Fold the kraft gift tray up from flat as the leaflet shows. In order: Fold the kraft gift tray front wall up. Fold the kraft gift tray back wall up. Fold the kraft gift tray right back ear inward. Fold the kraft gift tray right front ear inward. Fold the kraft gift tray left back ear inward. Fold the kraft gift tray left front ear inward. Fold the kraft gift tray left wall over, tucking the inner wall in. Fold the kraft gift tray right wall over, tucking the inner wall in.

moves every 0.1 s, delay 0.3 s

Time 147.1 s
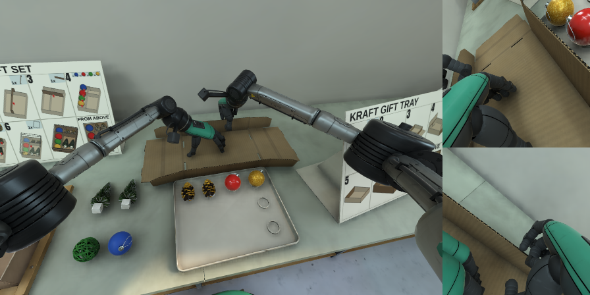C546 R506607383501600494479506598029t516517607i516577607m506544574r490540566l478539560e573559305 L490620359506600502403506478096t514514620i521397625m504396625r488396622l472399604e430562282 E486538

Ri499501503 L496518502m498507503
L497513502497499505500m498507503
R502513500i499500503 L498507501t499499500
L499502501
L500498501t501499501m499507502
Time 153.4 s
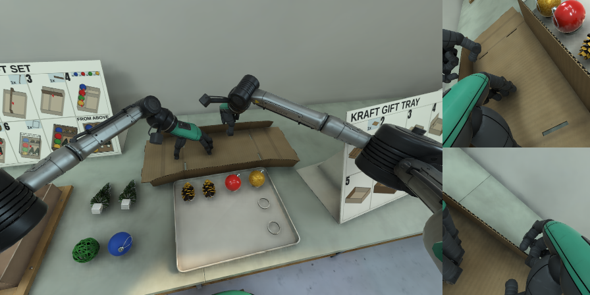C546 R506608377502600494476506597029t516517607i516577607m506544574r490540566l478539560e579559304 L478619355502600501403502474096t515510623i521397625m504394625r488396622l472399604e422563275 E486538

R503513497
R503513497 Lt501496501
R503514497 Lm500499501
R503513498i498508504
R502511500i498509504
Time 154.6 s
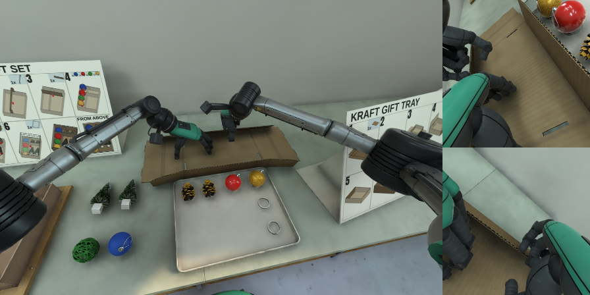C546 R507611373502600494476506597028t516517607i516575607m506544574r490540566l478539560e582560302 L478619355503600501403503474096t515510623i521397625m504395625r488396622l472399604e422563275 E486538

R502509501i498513504 Lm500501501
R502510500
R503511499i498513503 L500510500
R503512498 Lm500502502
R503513498
R503514499
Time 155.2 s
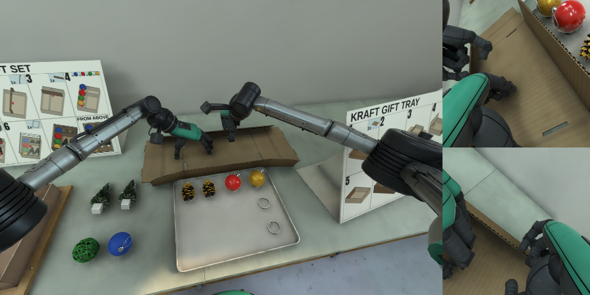C546 R507611372502600494476506597028t516517607i516576607m506544574r490540566l478539560e582561302 L478619355502600501403502474096t515510623i521397625m504395625r488396622l472399604e422563275 E486538

R503515499
R503517499i498510504 L500511501m501502501
R503517499i498509504 Lm501503501
R503517499
Ri498508505
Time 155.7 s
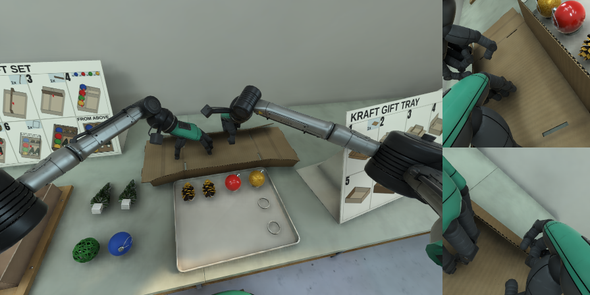C546 R507612370501600495476505597030t516517607i516579607m506544574r490540566l478539560e584561301 L478619355503600501403503474096t515510623i521397625m503395625r488396622l472399604e422563276 E486538

Ri498507505
hold
Ri498506506 Lm501503502
hold
hold
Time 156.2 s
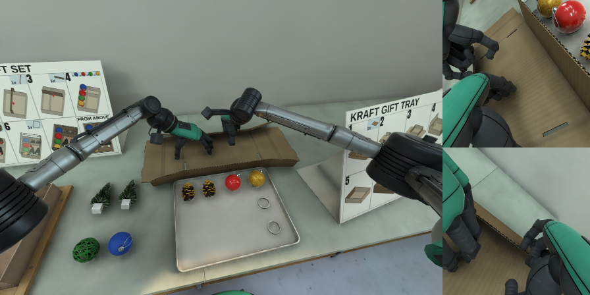C546 R507613370501600496476504597030t516517607i516579607m506544574r490540566l478539560e584561301 L478619355503600501403503474096t515510623i521397625m504396625r488396622l472399604e422563276 E486538

hold
R502514501496500499500i498506505 Lm501503501
R502511502497500499500
R500507505498500499500 Lm501504501
R499502510499501499500
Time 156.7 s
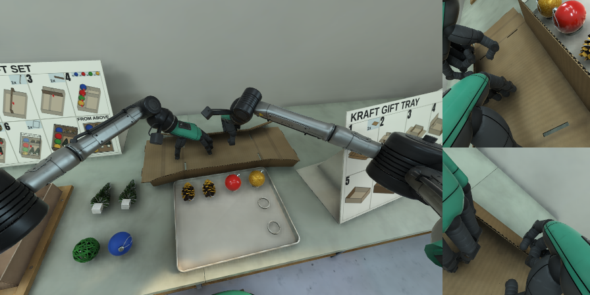C546 R507612370501600496476504597029t516517607i516578608m506544574r490540566l478539560e584561301 L478619355503600501403503474096t515510623i521397625m504396625r488396622l472399604e422563276 E486538

R498498515
R498495519
R496495521
R495494521i500498499
R494496521i500496498 L498510498m499503502
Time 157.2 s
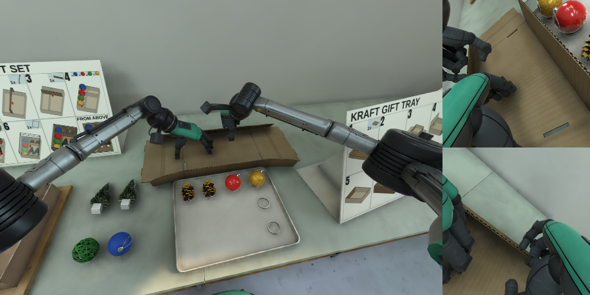C546 R506610376501600496476504597032t516517607i514584612m506544574r490540566l478539560e581560303 L478619355503600501403503474096t516510623i521397625m505397625r488396622l472399604e422563275 E486538

R494496521500501500500i501495497 Lt499495501
R496492517501506500500i501495497 L499510499m499503502
R500487512502511500500i501496498
R508485507502515500500 Lt499496500
R515486504502516500500i500499499e503498500
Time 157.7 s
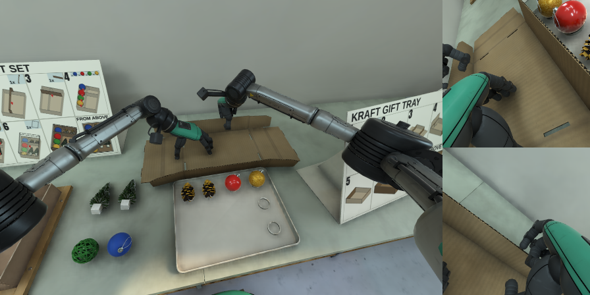C546 R504607385501600495478505597030t516517607i515580610m506544574r490540566l478539560e573558306 L478618354503600501403503474096t516510623i521397625m505396625r488396622l472399604e421563275 E486538

R520487502502517500500i500499499 Lm499503501
R522491502501517500500 Lt499496501
R521494504501517499500
R519497505500517499500 Lt499496501
R517499504500517500500
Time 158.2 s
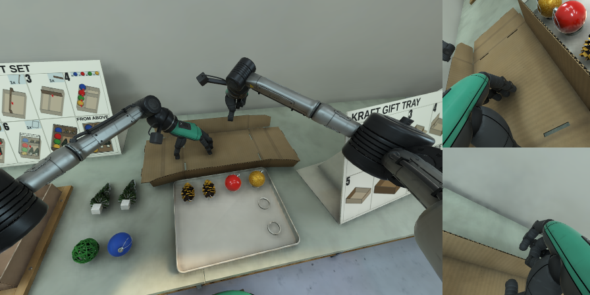C546 R512599387499600499510501599029t516517607i516577607m506544574r490540566l478539560e574556306 L478618354503600501403503475096t516509623i521397625m504396625r488396622l472399604e422563275 E486538

R516501503500517500500
R516502503500516499500
R514502504499516499500 Lt498496501m499502501
R512502504499515500500
R510502503500512500500
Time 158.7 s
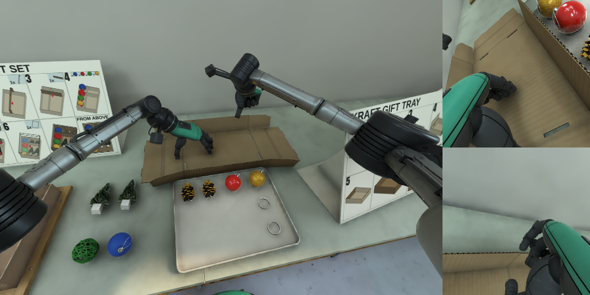C546 R520597389499600500538500592029t516517607i516577607m506544574r490540566l478539560e573555307 L478618354503600501403503475096t515509623i521397625m504397625r488396622l472399604e422563275 E486538

R508502503500509500500
R505501503499506500500
hold
Lm500501501
R499502501
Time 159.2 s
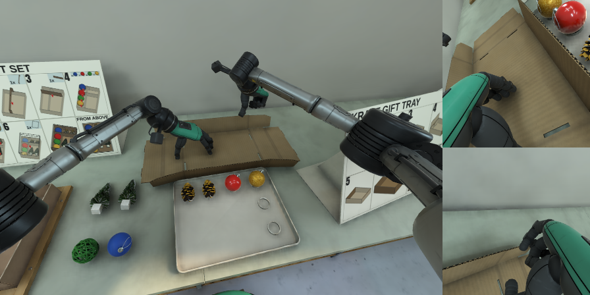C546 R526598390499600499558501581029t516517607i516577607m506544574r490540566l478539560e571555307 L478618354503600501403503475096t515509623i521397625m504397625r488396622l472399604e422563275 E486538

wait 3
R500500501
R500500500
R500500500
hold
Lt499497500
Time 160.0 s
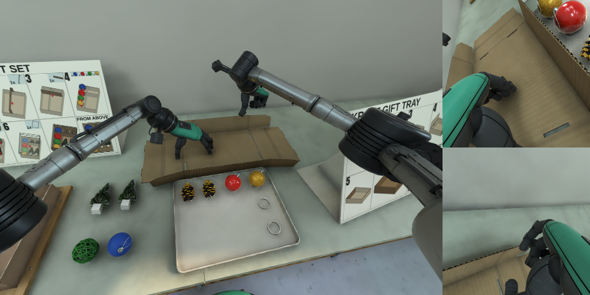C546 R526597390499600499559501581029t516517607i516577607m506544574r490540566l478539560e570554308 L478619354503600501403503474096t515509623i521397625m504396625r488396622l472399604e422563275 E486538

hold
Rt501501500i500501501
Rt516509504i500511505m499500508r500500502 Lm499501502
Rt540527501i501534506m498514535r499501521l501498506
Rt550547489i504549499m497559550r495531550l496510533 Lt499496501
Rt536560473i508548488m499602520r493584542l486547543
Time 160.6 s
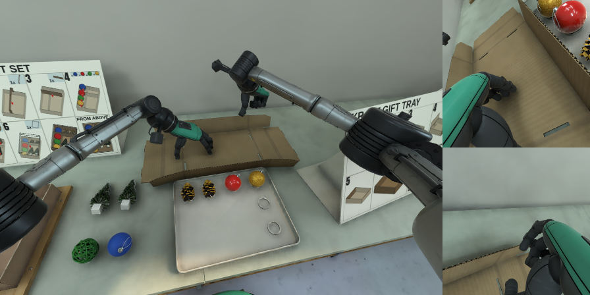C546 R526597390499600499559501581028t520519608i516580610m506543576r490540566l478539560e571554308 L478618354502600501403502475096t515509623i521397625m504396625r488396622l472399604e422563275 E486538

Rt505560467i508529486m500588493r493600507l480575522 Lm499501501
Rt488541475i507512491r497566485l483568495 Lt499496501
Rt486520488i504505495l492533486
Rt492503501i502498502m500491507r501500500l500509493
Rt493492511i502487512m500444520r502473515l503493505
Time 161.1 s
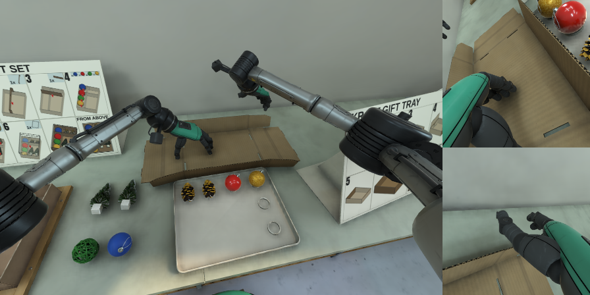C546 R526597390499600499559501581031t567597577i525639601m504646609r482636606l460608598e571554308 L478618354503600501403503475096t515509623i521397625m504397626r488396622l472399604e422563275 E486538

Rt488485517i502479516m501402493r505420508l510452512 Lt499497500
Rt480481515i502478515m501410451r507404466l517423486
Rt480485509m501453440r505435441l515436460 Lm499500500
Rt487492503i500492504r502480450l512472456
Rt493498500i500494503m500500489 Lt499497501
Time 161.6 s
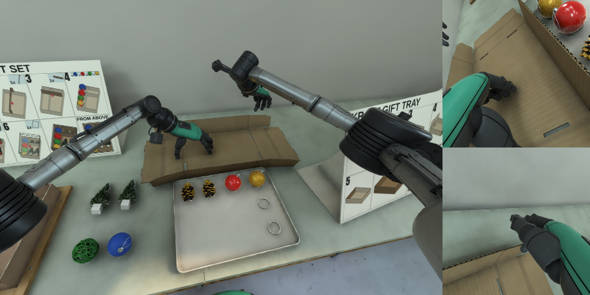C546 R526597390499600499559501581000t551591589i528624614m504564616r486579619l465584604e571554308 L478618354503600501403503475096t515509623i521397625m504396626r488396622l472399604e422563275 E486538

Rt499498501m500501496r500501494l501500494
Rt500498501l500500498
Rt500498500l501500498
Rt500499500
Rl501500498 Lm499500502
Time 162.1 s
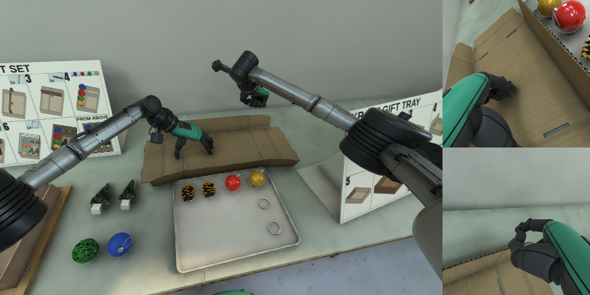C546 R526597390499600499559501581000t533579595i529610621m505540564r490538559l478536558e571554307 L478619354502600500403502475096t515509623i521397625m504396625r488396622l472399604e422563275 E486538

hold
Rt499500500l500501499
hold
hold
Rl500501499
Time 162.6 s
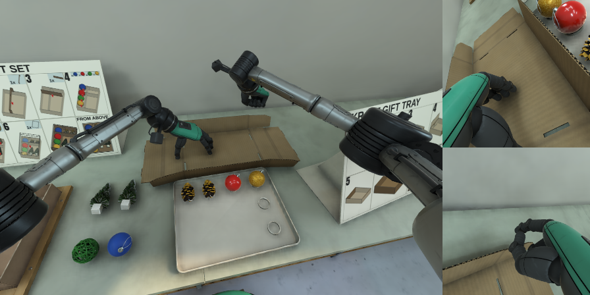C546 R526597390499600499559501581000t533579594i529610621m505541564r490538559l478537555e571554308 L478618354503600501403503475096t515508623i521397625m504396626r488396622l472399604e422563275 E486538

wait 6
Lm499500500
hold
hold
hold
hold
Lm500500501
Lt500497500
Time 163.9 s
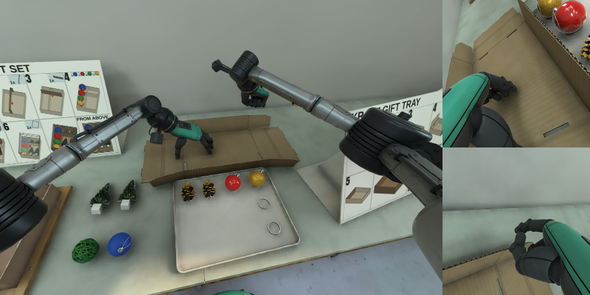C546 R526597390499600499559501581000t532579594i529610621m505541564r490538559l478538554e571554308 L478619354502600500403502475096t515508623i521397625m504396625r488396622l472399604e422563275 E486538

hold
L499509499
R501502502 Lm499500502
R503502502500501500500 Lt500497501
R506504503500502499500 Lm499501502
R509506505500504499500
R511509507500505500500
R511511507501505500500e500498501
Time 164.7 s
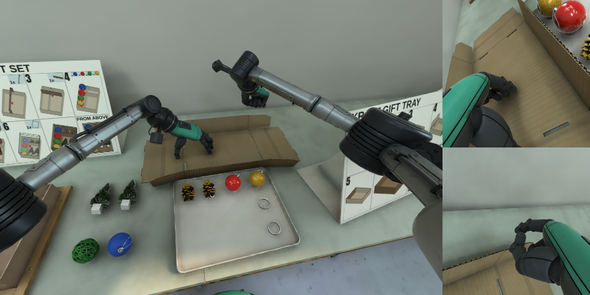C546 R527598390500600499560501580000t532579594i529610621m505541564r490538559l478538554e571554307 L478618354502600501403503475096t515508623i521397625m504396626r488396622l472399604e422563275 E486538

R508514506501506500500 Lt500497500
R503517503500506500500
R498520500500505500500
R497519500500505500500 Lt500497501
R499516498500504499500 Lt500498501m500501500
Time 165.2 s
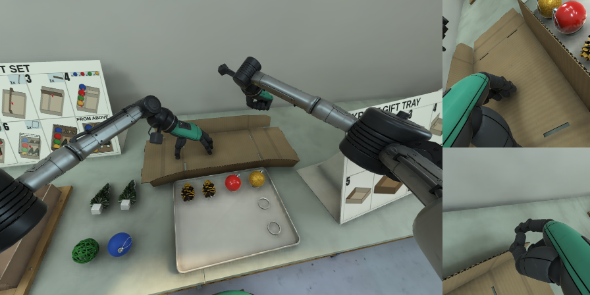C546 R532603392500600500568500574000t532579594i529610621m505541564r490538559l478538554e569555308 L478618354503600501403503475096t515508623i521397625m504396626r488396622l472399604e422563275 E486538

R502509493500503499500e505499499
R506504488500503500500
R506500484500503501500
R504501482499503500500 Lm500500501
R502501482499503500500i499499500
